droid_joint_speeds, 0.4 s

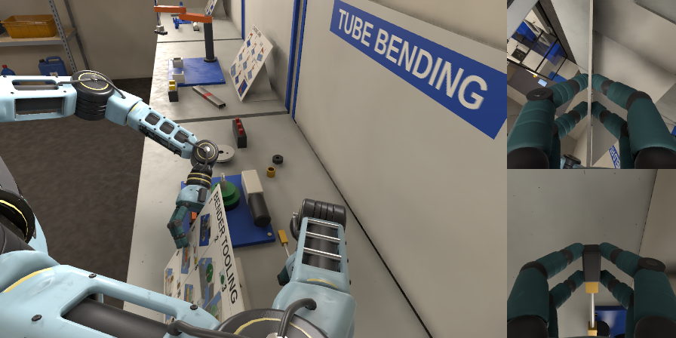R joints 102 68 -122 101 -89 66 64, 457 -349 102, 2 3 -100, -85 52 0, 13, tips 18 -15 131, 19 15 131, -19 15 131, -19 -15 131. L joints 78 9 -112 67 -26 70 16, 350 -92 114, -68 -55 -49, 73 -45 -51, 0, tips 19 4 130, 19 -8 131, -19 -8 130, -19 4 130. Torso joints 737. Base. Camera 147 -520 685, 54 57 -62, 73 -68 2

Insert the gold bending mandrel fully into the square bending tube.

[0.00, 0.00, 0.00, 0.00, 0.00, 0.00, 0.00, 1.00, 0.000, 0.000, 0.000, 0.000, 0.000, 0.000, 0.000, 0.000, 0.000, 0.000, 0.000, 0.000, 0.01, 0.03, 0.00, 0.06, 0.00, -0.04, 0.02, 1.00, 0.000, 0.000, 0.000, 0.000, 0.000, 0.000, 0.000, 0.000, 0.000, 0.000, 0.000, 0.000, 0.000, 0.000, 0.000, 0.000]
